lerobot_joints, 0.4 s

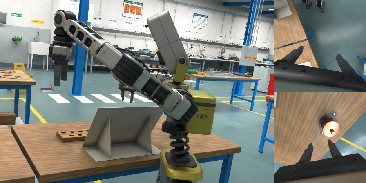R joints 91 108 -86 87 -103 94 -93, 224 -674 203, -7 -20 -98, 95 -32 0, 50. L joints 122 31 -92 60 -72 116 -147, 502 234 448, 0 0 -100, 0 100 0, 110. Torso joints 481. Base. Camera 302 1314 637, -7 -98 -18, -99 5 12
{"right_j1.pos": 90.6, "right_j2.pos": 108.1, "right_j3.pos": -86.3, "right_j4.pos": 87.4, "right_j5.pos": -102.8, "right_j6.pos": 93.5, "right_j7.pos": -92.6, "right_grip.pos": 45, "left_j1.pos": 121.9, "left_j2.pos": 30.6, "left_j3.pos": -92.0, "left_j4.pos": 59.8, "left_j5.pos": -72.4, "left_j6.pos": 115.8, "left_j7.pos": -147.3, "left_grip.pos": 100, "t1.pos": 481.2, "forward.pos": 0.0, "left.pos": 0.0, "turn_left.pos": 0.0}

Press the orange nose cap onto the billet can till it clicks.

{"right_j1.pos": 91.4, "right_j2.pos": 116.5, "right_j3.pos": -85.4, "right_j4.pos": 97.1, "right_j5.pos": -102.1, "right_j6.pos": 95.7, "right_j7.pos": -91.6, "right_grip.pos": 45, "left_j1.pos": 122.0, "left_j2.pos": 30.5, "left_j3.pos": -92.0, "left_j4.pos": 59.5, "left_j5.pos": -72.5, "left_j6.pos": 115.9, "left_j7.pos": -147.4, "left_grip.pos": 100, "t1.pos": 480.4, "forward.pos": 0.0, "left.pos": 0.0, "turn_left.pos": 0.0}
